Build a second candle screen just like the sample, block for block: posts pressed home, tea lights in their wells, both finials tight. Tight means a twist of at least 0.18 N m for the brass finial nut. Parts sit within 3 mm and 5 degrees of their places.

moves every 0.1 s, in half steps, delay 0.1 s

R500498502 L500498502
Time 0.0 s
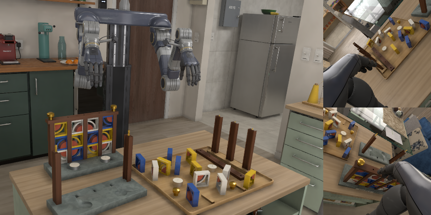C517 R436577584500600500531500405096t515488623i521606624m504606625r487607622l472604602e408589646 L534578628500600500469500595096t515512623i521394624m504394625r487393622l472396602e518595687

B501499502
B503496509
L498500502 B505492517
B508488526
R496500501 B511484534
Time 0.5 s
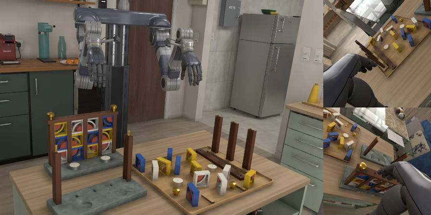C517 R440576582500600500535500406096t515488623i521606624m504606625r487607622l472604602e409589643 L536578630500600500466500594096t515512623i521394624m504394625r487393622l472396602e519595687

B513480541
B515477548
B518474555
B521471562
B522469567
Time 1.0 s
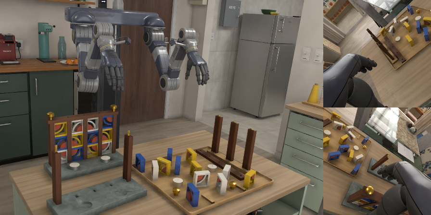C517 R462576570500600500553500415096t515488623i521606624m504606625r487607622l472604602e420589623 L547578637500600500447500585096t515512623i521394624m504394625r487393622l472396602e517595690

B523468571
B525466574
B526464577
B527464580
B527464581
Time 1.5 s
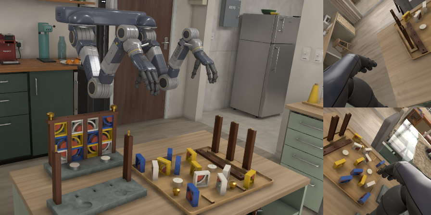C517 R497577562500600500575500434096t515488623i521606624m504606625r487607622l472604602e441589600 L558578650500600500425500566096t515512623i521394624m504394625r487393622l472396602e515595693

B527463580
B526463579
B526465578
B525466575
B524467571
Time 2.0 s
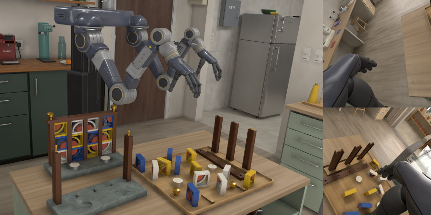C517 R531577564500600500590500457096t515488623i521606624m504606625r487607622l472604602e464589587 L565578666500600500410500543096t515512623i521394624m504394625r487393622l472396602e513595694

B522469566
B520472561
B518474556
B516477550
B513480542
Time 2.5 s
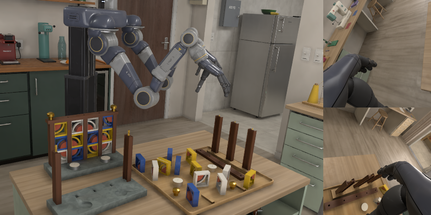C517 R561577574500600500598500482096t515488623i521606624m504606625r487607622l472604602e493589579 L568578681500600500402500518096t515512623i521394624m504394625r487393622l472396602e510595696

B511484534
B508488526
B506492518
B503496509
hold
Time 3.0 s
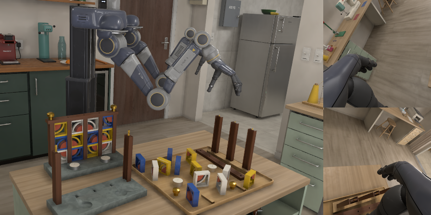C517 R570577579500600500600500491096t515488623i521606624m504606625r487607622l472604602e502589578 L568578687500600500400500509096t515512623i521394624m504394625r487393622l472396602e509595696

hold
hold
hold
hold
hold
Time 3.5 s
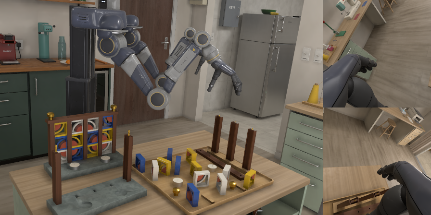C517 R570577580500600500600500491096t515488623i521606624m504606625r487607622l472604602e502589578 L568578687500600500400500509096t515512623i521394624m504394625r487393622l472396602e509595696

R500496498
R501490492499502496500
R505484481499504494500e507494507
R507476472499506492500e513490514
R510470464498506490500e515488516
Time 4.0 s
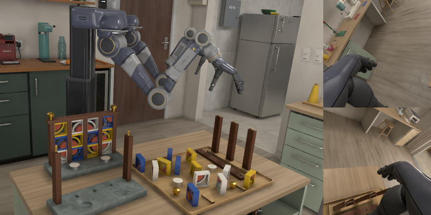C517 R572574576503600500599497489096t515488623i521606624m504606625r487607622l472604602e503588578 L568578687500600500400500509096t515512623i521394624m504394625r487393622l472396602e509595696

R512466453498508490500e517484517
R510464445498510488500e520480521
R507466440496510489500e521480525
R503470436496512491500e523476526
R500476433499512492500e526474530
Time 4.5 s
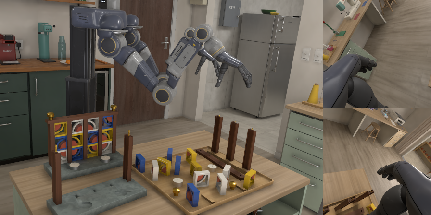C517 R575565562512599497597487480096t515488623i521606624m504606625r487607622l472604602e508584584 L568578687500600500400500509096t515512623i521394624m504394625r487393622l472396602e508595696

R496484432499512494500e524470532
R492496434500512498500e523468537
R487510441502510500500e521466539
R485524450503508504500e521464539
R485536460503504508500e520462541
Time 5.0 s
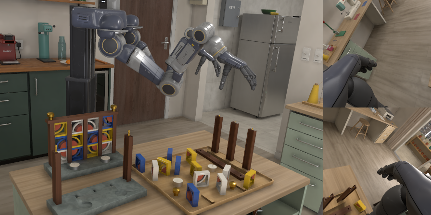C517 R574565543514599498594486469096t515488623i521606624m504606625r487607622l472604602e516573595 L568578687500600500400500509096t515512623i521394624m504394625r487393622l472396602e509595696

R485546472506502511500e517460540
R479550475506508511500e513462538
R462546458505526507500e511464537
R438542436507546503500e508468533
R415542426504560501500e507468525
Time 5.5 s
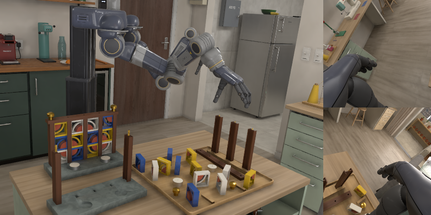C517 R565579531507600503587495451096t515488623i521606624m504606625r487607622l472604602e519563605 L568578687500600500400500509096t515512623i521394624m504394625r487393622l472396602e509595696

R397542425503568504500e504474524
R382542432501570506500e503476518
R378538445499566506500e501482518
R387534461497556507500e501484514
R404526475497544509500e500490512
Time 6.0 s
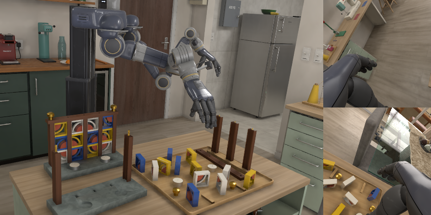C517 R538590515504600502548499412096t515488623i521606624m504606625r487607622l472604602e520557610 L568578687500600500400500509096t515512623i521394624m504394625r487393622l472396602e509595696

R426518485497532509500e499496508
R452510492499522504500e499498506
R477504496e500498502
Re500500502
hold
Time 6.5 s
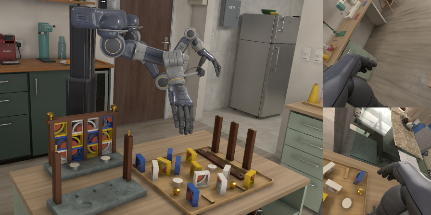C517 R524594512500600500528500404096t515488623i521606624m504606625r487607622l472604602e520555611 L568578687500600500400500509096t515512623i521394624m504394625r487393622l472396602e508595696

hold
hold
hold
R496498501
hold
R496498501
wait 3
Ri499500500m500493500r500499500
Ri497500500m500467494r500480501l501492504
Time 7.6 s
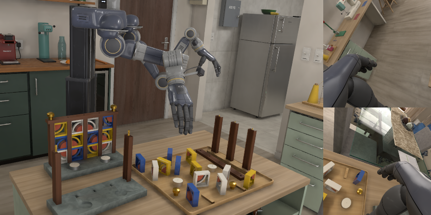C517 R524594512500600500528500404096t515488623i521606624m504605625r487607622l472604602e520555611 L568578687500600500400500509096t515512623i521394624m504394625r487393622l472396602e508595696

Ri495500500m501444473r501448487l503463506
Ri495500500m502448456r502437457l507439486
Rm502471460r502456447l506444457
Rm501491477r502484459l505472452
Rm501497492r501498486l501496471
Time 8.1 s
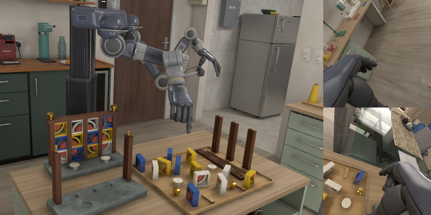C517 R524594512500600500528500404072t515488623i515605624m506544580r490540572l479537570e520555611 L568578687500600500400500509096t515512623i521394624m504394625r487393622l472396602e508595696

Rm500499494r500500498l500501493
Rm500500496r500500498l500500498
Rr500501496l500500498
Rl500500498
hold
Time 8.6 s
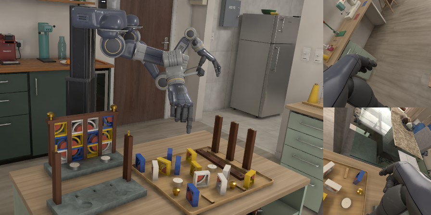C517 R524594512500600500528500404072t515488623i515605624m506543575r490540567l479539560e520555611 L568578687500600500400500509096t515512623i521394624m504394625r487393622l472396602e508595696

hold
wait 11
R498500500500502500500t500501500i500498501 L496496503e504498509
R498514500500506500500t500509502i500485502 L494484513500500498500e511490561
R498530500500510500500t500511501i500483501 L490476526e514474621
R498538502498512500500t500515501 L484474537e509464630
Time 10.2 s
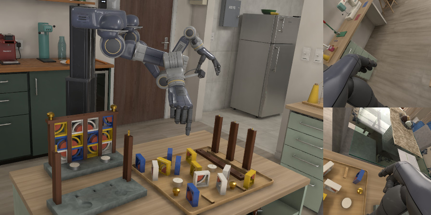C517 R524596511500600501525501403063t515492624i515596626m506543575r490540566l479539560e520556612 L568576689501600500400501509096t515512623i521394624m504394625r487393622l472396602e509594702

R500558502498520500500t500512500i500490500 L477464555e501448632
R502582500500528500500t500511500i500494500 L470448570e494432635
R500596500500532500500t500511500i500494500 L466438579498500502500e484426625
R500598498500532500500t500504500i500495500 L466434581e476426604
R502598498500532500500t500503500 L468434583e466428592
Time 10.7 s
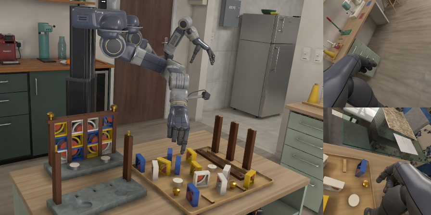C517 R525620512500600500499500400036t515512625i515582625m506543575r490540566l479539560e515568615 L560562708500600500400500509096t515512623i521394624m504394625r487393622l472396602e507575743

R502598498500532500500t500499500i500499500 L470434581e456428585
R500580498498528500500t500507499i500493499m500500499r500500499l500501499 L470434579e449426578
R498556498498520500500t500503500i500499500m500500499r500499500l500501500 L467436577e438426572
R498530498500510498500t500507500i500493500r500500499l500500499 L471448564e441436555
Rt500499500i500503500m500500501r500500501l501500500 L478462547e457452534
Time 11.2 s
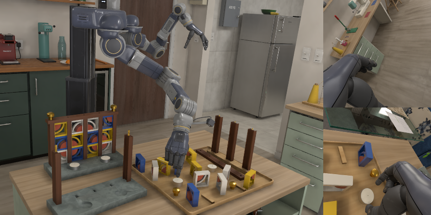C517 R525638511499600500478500402030t515515624i515577625m506543574r490540566l478539559e512575613 L552546728500600500400500509096t515512623i521394624m504394625r487393622l472396602e494558761

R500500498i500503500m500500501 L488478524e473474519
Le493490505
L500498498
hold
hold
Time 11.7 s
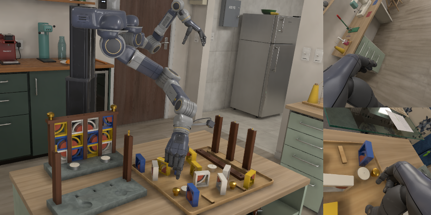C517 R525639511500600500478500403032t515514624i515579625m506543575r490540566l479539559e512576612 L551543733500600500400500509096t515512623i521394624m504394625r487393622l472396602e488552766

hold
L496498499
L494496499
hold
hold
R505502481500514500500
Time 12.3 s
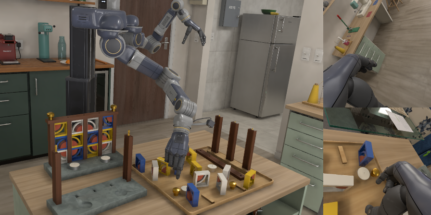C517 R525639511500600500478500403032t515514624i515579625m506543575r490540566l479539559e512576612 L550542733500600500400500509096t515512623i521394624m504394625r487393622l472396602e488552766

R514502463500526500500
R518502452500532500500
R518500452500534500500
R516500456500532500500
R514500463500526498500
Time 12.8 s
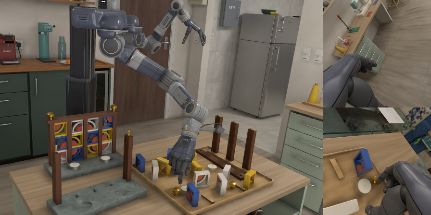C517 R530639501499600500453500412032t515514624i515579625m506543575r490540566l479539559e515575596 L550542733500600500400500509096t515512623i521394624m504394625r487393622l472396602e488552766

R506500479500514498500
hold
R498498500500500500500
hold
R498502500t500502500i500497500
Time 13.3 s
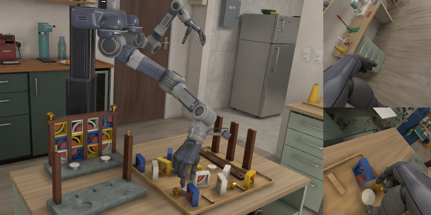C517 R531639497500600500445500416032t515514624i515579625m506543575r490540566l479539559e515574591 L550542733500600500400500509096t515512623i521394624m504394625r487393622l472396602e488552766

R498518500t500505500i500496500m500500499r500500499
R498534500t500502500i500498500r500500499e495508493
R498536500t500504500i500497500
R498528500t500499500i500501500r500500501
R496514501m500500501
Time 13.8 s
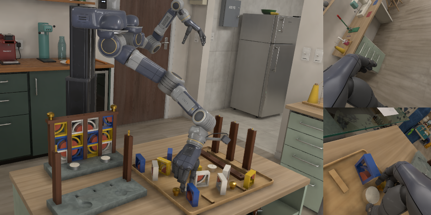C517 R531646497500600500445500416027t515518624i515576625m506543574r490540566l479539559e514577590 L550542733500600500400500509096t515512623i521394624m504394625r487393622l472396602e488552766

Ri500501500
hold
hold
Rt500505500i500495500
hold
Rt500505500
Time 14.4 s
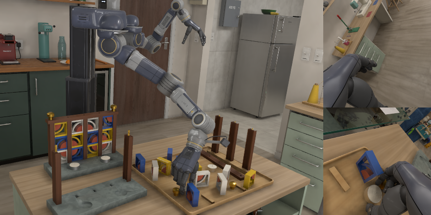C517 R531647498500600500445500416026t515519624i515575625m506543575r490540567l479539559e514577590 L550542733500600500400500509096t515512623i521394624m504394625r487393622l472396602e488552766

Rt500504500i500496500
Rt500504500i500496500
Rt500499500i499500500
Rt500503499i500496499m500500499r500500499
Rt500508498i501492498m500500497r500500497l500500498
Rt501512498i502489498
Ri501490498m500500497r500500497l500500497
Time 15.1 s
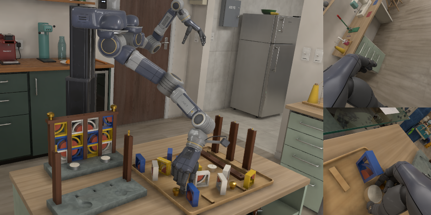C517 R531647498500600500445500416020t515522624i515571625m506543573r490540565l479539558e514577590 L550542733500600500400500509096t515512623i521394624m504394625r487393622l472396602e488552766

Ri501489498m500500497r500500497
Rm500500497r500500497l501500498
Rm500500497r500500497l501501498
Rm500500497r500500497l500501498
hold
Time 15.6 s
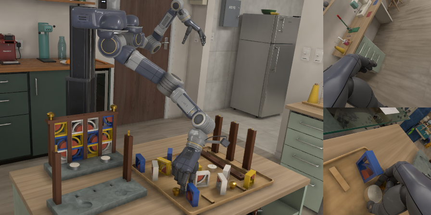C517 R531647498500600500445500416019t515523624i515571625m506544568r491540560l479540554e514577590 L550542733500600500400500509096t515512623i521394624m504394625r487393622l472396602e488552766

Rm500500497r500501497l500500498
hold
Rm500500497l500501498
hold
Rm500501498r499501499l501499501
Rl501499501
hold
Rl501499501
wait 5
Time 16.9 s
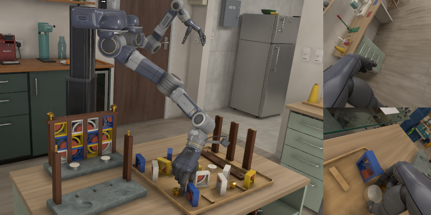C517 R531647498500600500445500416020t515523624i515571625m506545563r490541557l479539553e514577590 L550542733500600500400500509096t515512623i521394624m504394625r487393622l472396602e488552766

hold
R496474499500498500500
R487452494
R463446484500496500500
R436450473500492500500e511480504
R419456466500490500500e511478494
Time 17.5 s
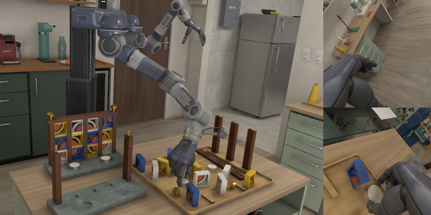C517 R524636494500600500449500414020t515523624i515571625m506545563r490541557l479539553e516573592 L550542733500600500400500509096t515512623i521394624m504394625r487393622l472396602e488552766

R412462463500490500500
R410466461500488500500
R409466459500488500500
R407472460500488500500e504480457
R406480462500488500500e501480449
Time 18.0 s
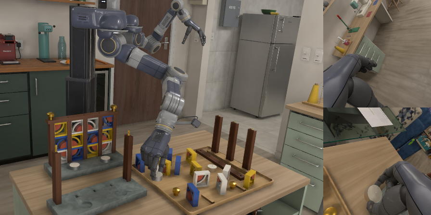C517 R502627484500600500457500410020t515523624i515571625m506545563r490541557l479539553e517569587 L550542733500600500400500509096t515512623i521394624m504394625r487393622l472396602e488552766

R406488462500488500500e494488442
R405498460500488500500
R403506459498488500500
R403514461498488500500
R406520462500488500500e461516430
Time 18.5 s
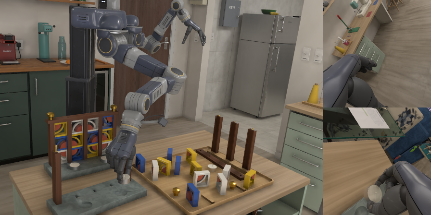C517 R473627472500600500468500405020t515523624i515571625m506545563r490541557l479539553e512569566 L550542733500600500400500509096t515512623i521394624m504394625r487393622l472396602e488552766

R410526461500488500500e452516427
R412530463500488500500e448520436
R419534468498490500500e446524447
R448538481498494500500 L498500500
R479538494
